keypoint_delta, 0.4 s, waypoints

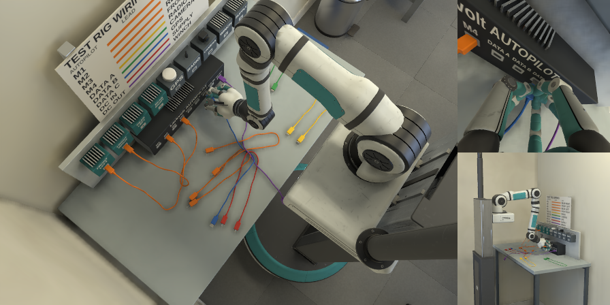R -43 1222 573, -64 56 52, 72 22 65, 7, tips 0 -10 140, 7 -2 139, 5 8 140, -4 14 142, -12 -11 142. Base. Camera 2126, 2 96 29, 100 -2 0

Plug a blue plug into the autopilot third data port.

R492500506504501505494499496t500511492i483505486m488483485r510477482l522516482
